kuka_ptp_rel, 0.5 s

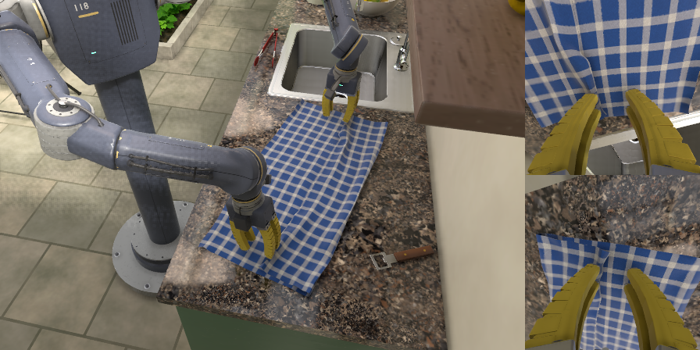R joints 86 3 -101 54 -116 82 -88, 762 25 29, 18 6 -98, -87 -45 -19, 43. L joints 84 73 -97 102 113 -92 -5, 506 512 27, 0 -1 -100, -88 -47 0, 43. Camera 1191 -277 837, -55 40 -73, 59 81 0

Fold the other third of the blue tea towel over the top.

R: PTP_REL {A1 3.07, A2 8.45, A3 -2.15, A4 17.56, A5 1.79, A6 6.73, A7 5.01}
R: GRIP(39.9)
L: PTP_REL {A1 0.06, A2 6.71, A3 -0.03, A4 16.94, A5 -2.58, A6 -1.81, A7 11.24}
L: GRIP(39.2)
